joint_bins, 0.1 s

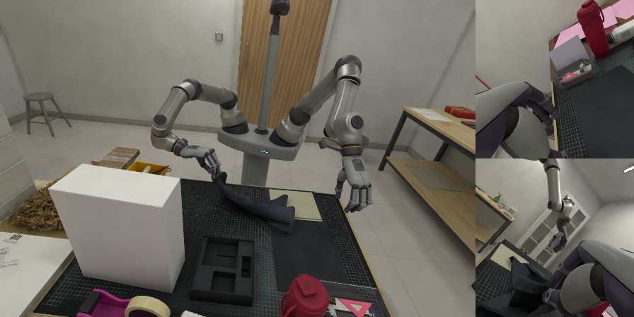R joints -4 64 50 56 76 -113, 594 17 130, 1 59 -80, -12 80 59, 0, tips 21 44 137, 23 61 140, 5 56 139, -12 52 134. L joints 18 25 106 -84 24 84, 571 477 161, 1 0 -100, -83 -56 -1, 50, tips 17 -18 137, 25 -84 138, 6 -85 138, -15 -86 134. Camera 1281 368 654, -81 -31 -50, -40 91 7

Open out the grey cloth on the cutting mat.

131 131 125 118 129 129 0 128 128 128 128 128 128 128 128 128 128 128 128 128 128 128 128 128 128 120 128 128 128 128 128 128 128 128 128 128 128 128
